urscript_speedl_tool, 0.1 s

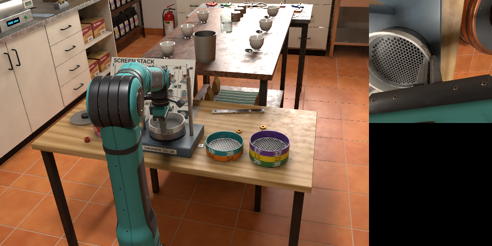R -129 773 1308, 0 100 0, -15 0 -99, 2. Base. Camera 876, -3 49 87, 100 6 0

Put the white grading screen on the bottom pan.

speedl(in_tool([0.000, 0.000, 0.000, 0.00, 0.00, 0.00]), a=5)
rq_move(255)
set_base([0.000, 0.000, 0.00])
